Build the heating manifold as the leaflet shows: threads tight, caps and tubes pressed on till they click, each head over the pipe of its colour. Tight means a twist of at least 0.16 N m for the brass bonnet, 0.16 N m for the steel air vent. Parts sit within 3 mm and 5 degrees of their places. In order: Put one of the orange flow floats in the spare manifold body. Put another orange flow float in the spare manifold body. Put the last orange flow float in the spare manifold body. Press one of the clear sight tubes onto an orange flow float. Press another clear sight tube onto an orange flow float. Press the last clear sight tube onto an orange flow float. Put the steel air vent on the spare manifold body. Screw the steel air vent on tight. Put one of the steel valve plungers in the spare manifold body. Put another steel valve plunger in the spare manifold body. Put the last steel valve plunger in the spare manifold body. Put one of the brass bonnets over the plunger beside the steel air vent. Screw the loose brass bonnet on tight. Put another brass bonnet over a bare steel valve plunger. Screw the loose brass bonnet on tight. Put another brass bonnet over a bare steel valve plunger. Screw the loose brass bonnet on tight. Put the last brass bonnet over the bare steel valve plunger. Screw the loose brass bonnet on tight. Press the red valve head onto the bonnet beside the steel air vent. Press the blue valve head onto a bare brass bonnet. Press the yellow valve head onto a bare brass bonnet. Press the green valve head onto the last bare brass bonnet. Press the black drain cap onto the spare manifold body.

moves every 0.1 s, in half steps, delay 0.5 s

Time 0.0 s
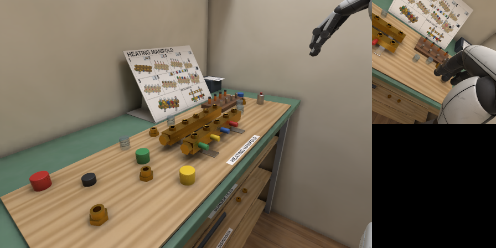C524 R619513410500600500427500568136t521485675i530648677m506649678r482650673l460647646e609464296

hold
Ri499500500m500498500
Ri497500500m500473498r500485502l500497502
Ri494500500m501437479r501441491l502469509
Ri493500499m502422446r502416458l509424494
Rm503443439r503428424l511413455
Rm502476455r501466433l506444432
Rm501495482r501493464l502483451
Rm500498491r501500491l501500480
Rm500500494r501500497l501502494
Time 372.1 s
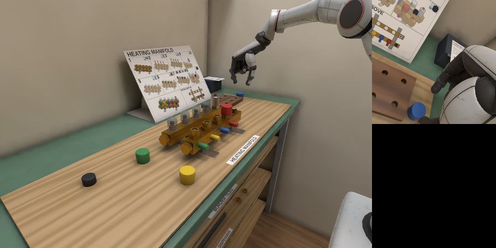C524 R569556505500600499431501573030t521530676i521603678m509562605r486557594l469555585e606492383

hold
hold
R500496494
hold
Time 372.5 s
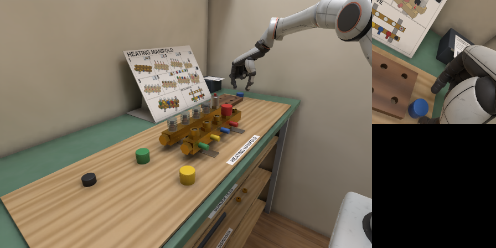C524 R569561506500600500431501573030t521530676i521603678m509562605r486557594l469555585e606493383

R498496496
hold
hold
hold
R500516497
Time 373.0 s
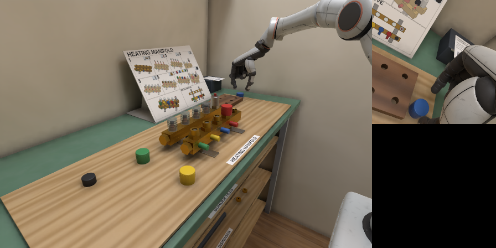C524 R569561506500600500432500573030t521530676i521603678m509562605r486557594l469555585e606493383

R497534497
R497544497
R498538496
R501522496
R501510496
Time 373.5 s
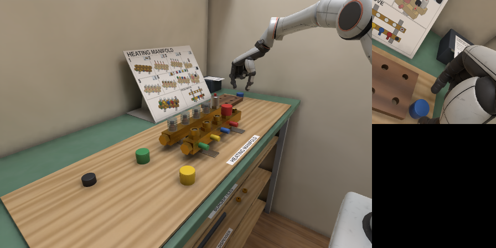C524 R569561506500600500432500573030t521530676i521603678m509562605r486557594l469555585e606492383

hold
hold
hold
Rt500505500i500495500
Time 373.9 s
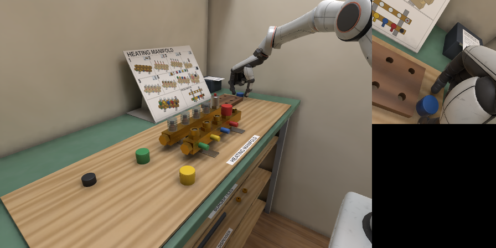C524 R569570506500600499432501573030t521530676i521603678m509562605r486557594l469555585e606493383

Rt500510500i500489500
Rt500511500i500489500
Rt500510500i500488500
Rt500508500i500499500
Rt501505499i501492498m500500499r500501499l501500499
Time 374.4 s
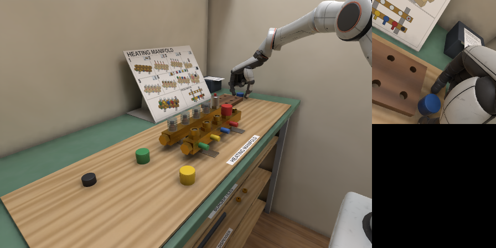C524 R569571505500600500432500573030t521531676i521603678m509562605r486557594l469555585e606493383

Rt502513496i503484495m500500496r500500496l501501496
Rt502519493i504476492
R500486497t502521493i503478493m500500495r500500496l501501496
R501466496t502523493i503477493m500500495r500500496l501501497
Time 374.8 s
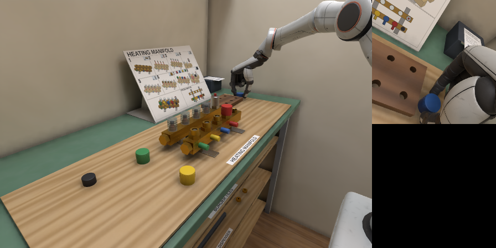C524 R569570505500600500432500573016t521540677i521593679m509562605r486557594l469555585e606493383

R498438490r500500496l501501497
R492410479m500500496r500501496l500501497
R484400461m500500496r500501496l500500497
R478406443m500500496r499501496l500501497
